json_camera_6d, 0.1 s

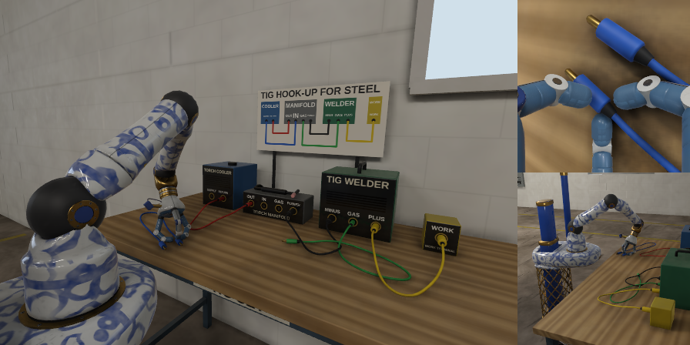R -265 220 834, 29 89 -35, -47 45 76, 21, tips 0 -20 132, 16 9 132, -17 8 132. Base. Camera 1216, 2 -99 -15
{"arm": {"position": [-0.265, 0.220, 0.834], "rotation": [-0.837, 0.058, -0.544, -0.466, 0.446, 0.764], "gripper": 0.021, "thumb": [0.000, -0.020, 0.132], "index": [0.016, 0.009, 0.132], "middle": [-0.017, 0.008, 0.132]}, "base": [0.000, 0.000, 0.000]}

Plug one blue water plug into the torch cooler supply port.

{"arm": {"position": [-0.265, 0.224, 0.834], "rotation": [-0.834, 0.058, -0.548, -0.469, 0.449, 0.761], "gripper": 0.023, "thumb": [0.000, -0.019, 0.133], "index": [0.017, 0.010, 0.133], "middle": [-0.015, 0.011, 0.133]}, "base": [0.000, 0.000, 0.000]}
